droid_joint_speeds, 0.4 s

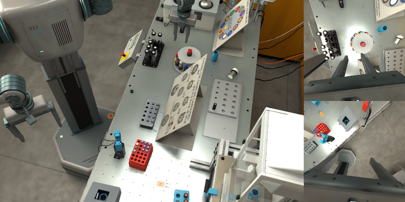R joints 109 41 -96 121 -74 88 -101, 493 -170 1304, 0 0 -100, 0 -100 0, 128. L joints 97 130 -105 128 -99 86 -44, 157 627 1124, -1 0 -100, 67 74 -1, 50. Torso joints 939. Base. Camera 1128 -26 2254, -50 24 -83, 44 90 0

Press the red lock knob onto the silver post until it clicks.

done
